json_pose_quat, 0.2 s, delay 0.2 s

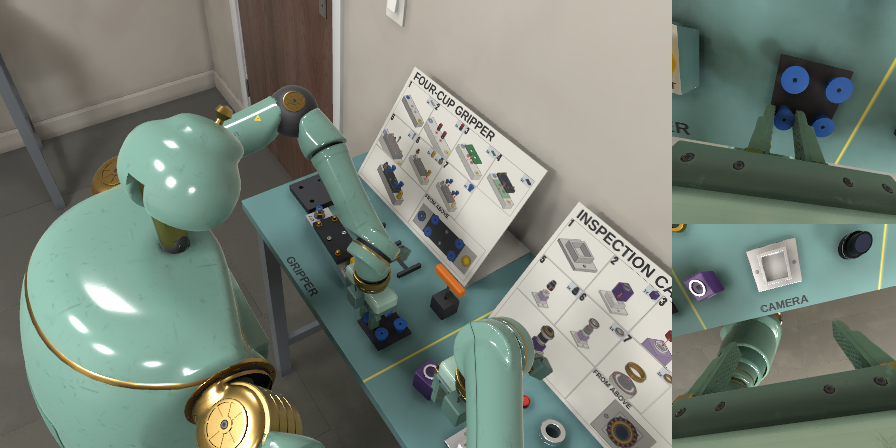R 375 -333 996, -1 0 -100, 0 -100 0, 110. L 425 -10 826, 1 0 -100, 0 -100 0, 23. Base. Camera 30 -563 1828, 34 59 -73, 87 -50 0
{"right": {"position": [0.375, -0.333, 0.996], "rotation": [0.001, -1.000, 0.000, 0.007], "gripper": 0.110}, "left": {"position": [0.425, -0.010, 0.826], "rotation": [0.000, -1.000, -0.001, -0.003], "gripper": 0.023}, "base": [0.000, 0.000, 0.000]}

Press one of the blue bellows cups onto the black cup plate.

{"left": {"position": [0.425, -0.010, 0.840], "rotation": [0.000, -1.000, -0.001, -0.004], "gripper": 0.020}}
